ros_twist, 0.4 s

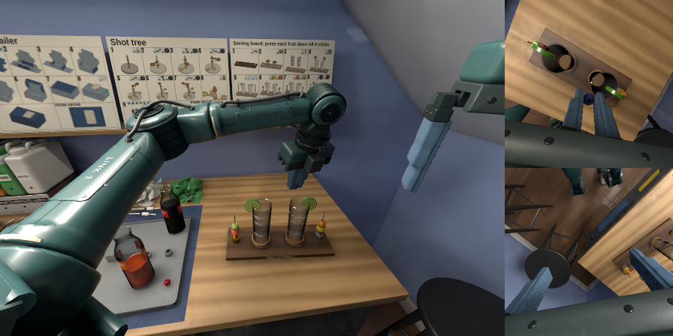R 338 -101 406, 0 0 -100, 0 100 0, 110. L 521 115 247, 17 19 -97, 72 -70 -1, 15. Base. Head 26 29. Camera 111 40 510, 79 38 -48, 43 -90 0

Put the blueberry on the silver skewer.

right_twist: {linear: {x: 0.000, y: 0.000, z: 0.000}, angular: {x: 0.00, y: 0.00, z: 0.00}}
right_gripper: {position: 0.110}
left_twist: {linear: {x: 0.140, y: -0.159, z: -0.055}, angular: {x: 0.01, y: -0.01, z: 0.25}}
left_gripper: {position: 0.008}
cmd_vel: {linear: {x: 0.000, y: 0.000}, angular: {z: 0.000}}
head: {pan: 0.00, tilt: 0.00}
